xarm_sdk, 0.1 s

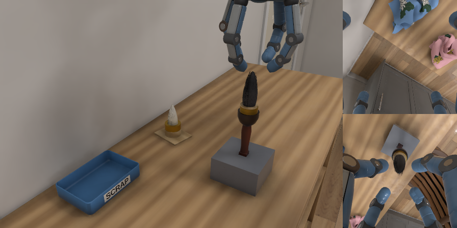R 566 -186 285, 0 0 -100, -99 12 0, 60, tips 0 -40 179, 40 1 179, 0 40 179, -39 0 179. L 676 516 296, 0 0 -100, 0 -100 0, 195, tips 0 110 179, 110 0 179, 0 -110 179, -110 0 179. Camera 296 336 461, 61 -64 -46, -73 -68 -2
right.set_servo_cartesian([566.3, -186.4, 284.9, 179.9, 0.2, -97.1])
right.set_gripper_position(260)
right.move_thumb(0.0, -39.6, 178.7)
right.move_index(39.8, 0.6, 178.7)
right.move_middle(-0.1, 39.7, 179.2)
right.move_ring(-39.5, 0.3, 178.6)
left.set_servo_cartesian([675.5, 516.0, 296.1, 179.9, 0.2, 0.0])
left.set_gripper_position(850)
left.move_thumb(0.0, 109.8, 178.8)
left.move_index(109.9, 0.0, 178.8)
left.move_middle(0.0, -109.9, 178.8)
left.move_ring(-109.9, 0.0, 178.8)

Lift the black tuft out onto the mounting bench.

right.set_servo_cartesian([566.4, -186.5, 280.3, 180.0, 0.2, -97.1])
right.set_gripper_position(248)
right.move_thumb(0.0, -37.1, 178.7)
right.move_index(37.4, 0.1, 178.7)
right.move_middle(-0.1, 36.7, 179.1)
right.move_ring(-37.5, 0.3, 178.6)
left.set_servo_cartesian([675.4, 516.1, 296.2, 180.0, 0.1, 0.0])
